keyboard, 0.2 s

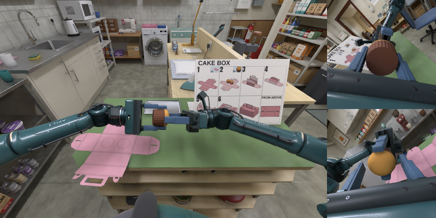R 7 299 317, -98 -14 -11, -17 56 81, 76. L -2 300 319, 100 3 -2, -4 82 -57, 57. Base. Head -6 39. Camera 1344, 0 64 77, 100 0 0

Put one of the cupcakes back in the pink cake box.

R> a12 r2 s2 L> x4
